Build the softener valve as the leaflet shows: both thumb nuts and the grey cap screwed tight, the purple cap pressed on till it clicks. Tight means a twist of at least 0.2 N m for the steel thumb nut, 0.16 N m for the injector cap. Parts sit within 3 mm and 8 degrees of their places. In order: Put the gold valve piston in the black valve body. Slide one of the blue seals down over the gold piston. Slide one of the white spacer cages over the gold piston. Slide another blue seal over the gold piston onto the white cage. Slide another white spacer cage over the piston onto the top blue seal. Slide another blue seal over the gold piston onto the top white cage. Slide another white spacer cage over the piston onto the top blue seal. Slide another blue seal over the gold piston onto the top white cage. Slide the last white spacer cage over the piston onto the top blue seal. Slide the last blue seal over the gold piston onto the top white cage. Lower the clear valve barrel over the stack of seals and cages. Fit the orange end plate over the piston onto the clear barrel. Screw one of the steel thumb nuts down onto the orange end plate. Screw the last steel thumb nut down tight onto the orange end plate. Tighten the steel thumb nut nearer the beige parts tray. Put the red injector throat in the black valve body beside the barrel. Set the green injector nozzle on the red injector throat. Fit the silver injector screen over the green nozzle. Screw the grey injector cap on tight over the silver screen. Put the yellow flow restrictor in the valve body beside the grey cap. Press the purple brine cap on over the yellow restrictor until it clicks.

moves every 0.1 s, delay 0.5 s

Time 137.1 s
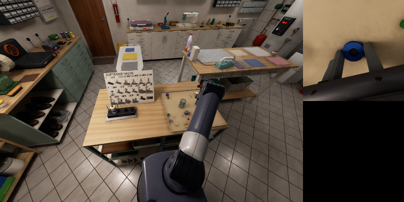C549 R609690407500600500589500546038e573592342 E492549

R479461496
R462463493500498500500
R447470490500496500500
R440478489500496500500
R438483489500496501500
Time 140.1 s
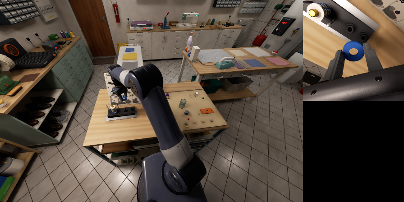C549 R438644380500600500550501587038e489558318 E492549

R498516499
R501508499500500501500
R501502499
hold
hold
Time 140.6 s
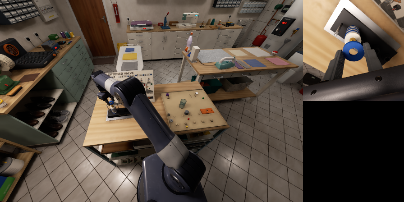C549 R419654377500600500546500589038e477570320 E492549

hold
R502499499
R503499499
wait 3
R502500499
R501502500
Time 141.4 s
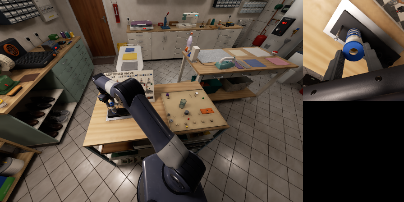C549 R419656377499600500546500589038e477571321 E492549

R501503500
R501504499
R501504499
R501504499
R501504499
R501504499
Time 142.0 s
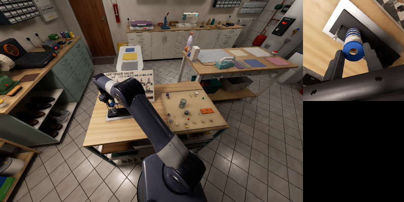C549 R419657377499600500546501589038e477571321 E492549

R501504499
R501504499
R501504499
R501504499
R501503499
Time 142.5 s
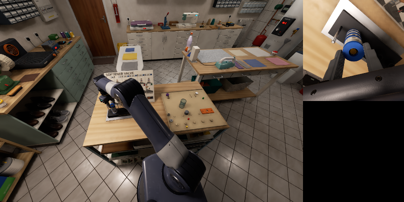C549 R419660377499600500546500589038e476572321 E492549

hold
hold
R501499500500500500525
hold
hold
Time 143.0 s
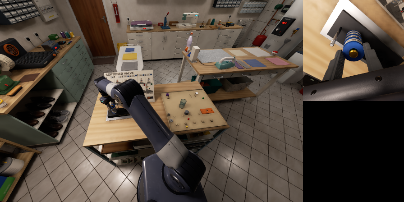C549 R419663377499600500546500589038e476573322 E492549

hold
hold
hold
R501497499
R502489499
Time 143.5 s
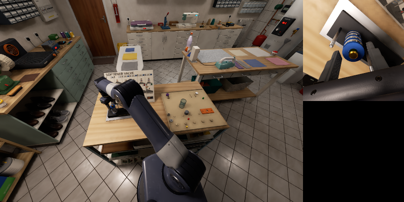C549 R419663377499600500546500589058e476574322 E492549

R503479499
R511471500
R523468502500501500500
R540474506500503500500
R554484507500504500500
R561493508500505500500
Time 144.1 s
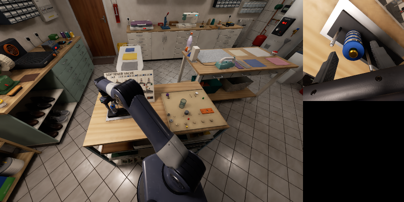C549 R419660377499600500546500589063e477571321 E492549

R563498508500505500500
R564501509500506500500
R564502509500507499500
R565503508500507499500
R565503508500507500500
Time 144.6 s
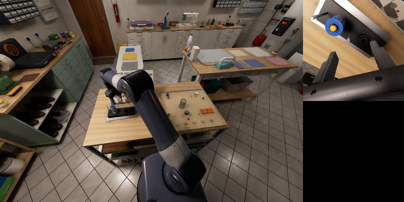C549 R439648380499600500550500587063e491557319 E492549

R565503509500508500500
R564503509500508499500
R563503508500508499500
R563503508500508499500
R563503509500508499500
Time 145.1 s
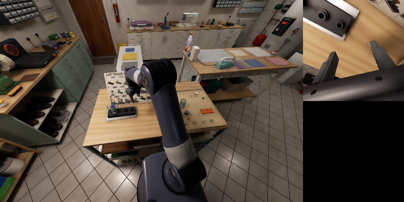C549 R474649385499600500560500580063e508549318 E492549

R563503509500508500500
R563503509500508500500
R563503509500507499500
R562504508500506499500
R564505509500506499500
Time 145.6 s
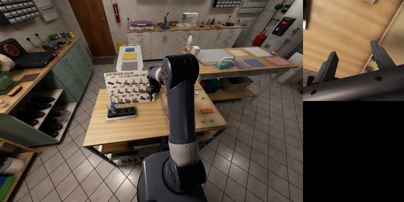C549 R509651391500600500572500570063e523547321 E492549

R561509508500506500500
R554512507501505500500
R542515506501503499500
R530518504500502499500
R517518502
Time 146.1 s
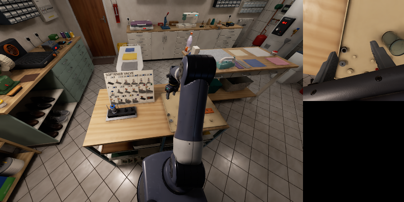C549 R544654396500600500580500559063e539551325 E492549

R506514500
R500507499
R500502499
hold
hold
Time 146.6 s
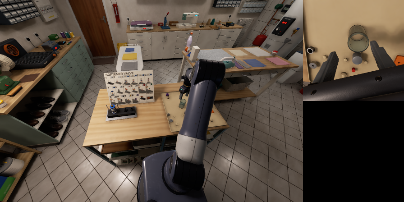C549 R568662399500600500585500553063e549558331 E492549

hold
hold
R499499499
R498499499
hold
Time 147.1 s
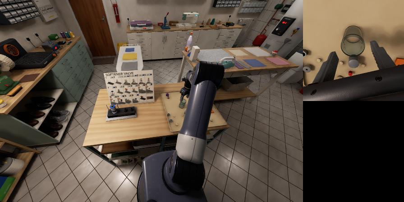C549 R569665399500600500584500554063e550559332 E492549

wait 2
R501509498
R501519498
R500523498
R500523499
R500519499
R500512499
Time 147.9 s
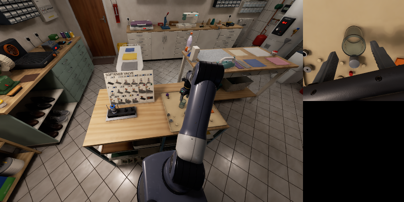C549 R568665399500600500584500554063e549560332 E492549

R500505499
R500501499
hold
hold
R500499499500500500477
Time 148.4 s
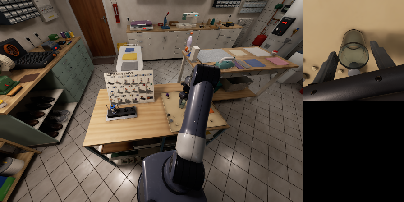C549 R568677399500600500584500554063e551565336 E492549

hold
hold
hold
R500497499
R500489499
R499478499
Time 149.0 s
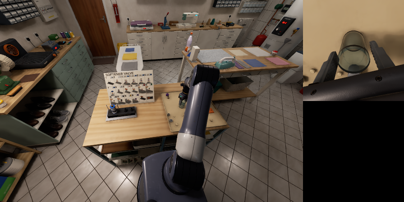C549 R568678399500600500584500554052e551565337 E492549

R491468498
R480463496500499500490
R464464493500497500500
R450471491500496500500
R441478490500495500500
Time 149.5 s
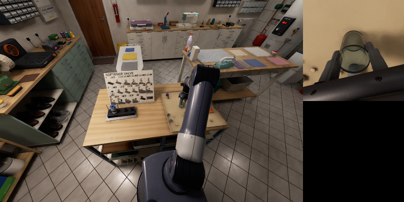C549 R568675399500600500584500554048e550563335 E492549

R438484490500494501500
R438487490500494501500
R438488490500494500500
R437489490500493500500
R437489490500492501500
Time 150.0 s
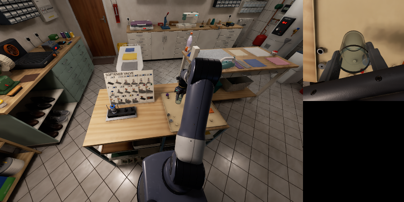C549 R550658396501600500582499557048e538551326 E492549

R437489490500492501500
R438489490500492501500
R437489490500492501500
R437489490500492501500
R437489490500492501500
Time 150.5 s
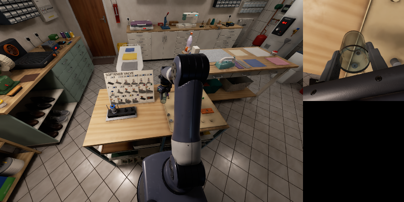C549 R515651391501600500574499567048e523547320 E492549

R438489490500492501500
R438489490500493500500
R438489490500493500500
R438490490500493501500
R438491490500494501500
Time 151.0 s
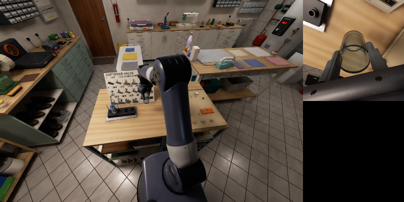C549 R480645386500600500563500578048e508547317 E492549

R441494490500495501500
R445498491500496501500
R455505493500497501500
R467512495500497501500
R483514497
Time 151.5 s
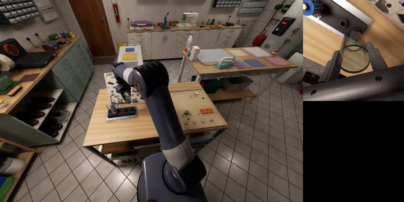C549 R445640381500600500552500586048e492555317 E492549

R495513498
R501507499
R502502499500500500500
hold
hold
